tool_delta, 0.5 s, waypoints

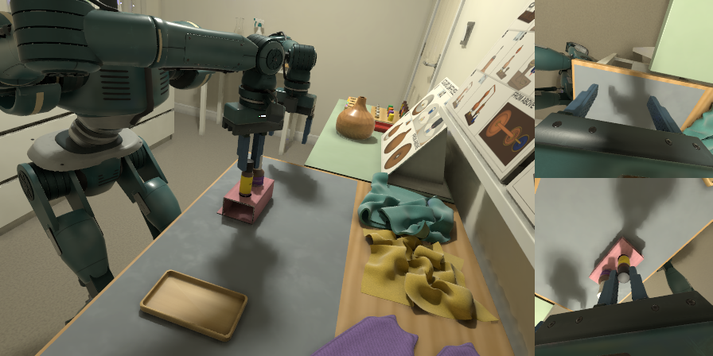R 2 291 604, 0 100 0, -81 0 -59, 20. L 103 320 875, 0 100 0, 94 0 -33, 87. Base. Camera 412, 6 47 88, 99 -14 0

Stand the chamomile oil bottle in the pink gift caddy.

R501500535500500500491 L500500500
